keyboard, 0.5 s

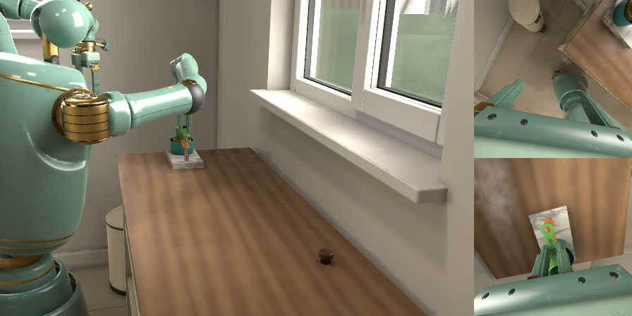R -166 420 1623, 0 100 1, -97 0 -26, 15. L -499 296 1678, 0 100 0, 65 0 -76, 110. Base. Camera 541, 1 30 95, 100 -3 0

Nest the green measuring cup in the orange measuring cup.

R> f13 x6
